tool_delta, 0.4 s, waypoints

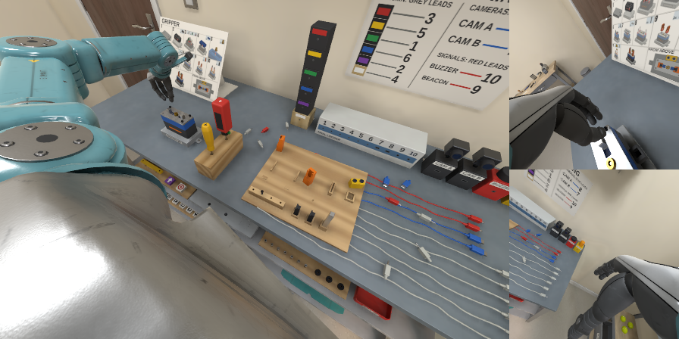R 546 161 -164, 0 100 0, 71 0 71, 96, tips 15 -12 123, 21 106 124, 4 106 125. L -330 419 672, 4 100 6, 84 0 -55, 14, tips 15 -32 124, 24 -61 125, 7 -62 125. Base. Head 45 52. Camera 565, 0 79 61, 100 0 0

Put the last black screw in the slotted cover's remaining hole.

R500500500t500500500 L520555424496498549501t500500500i500500500m500500500
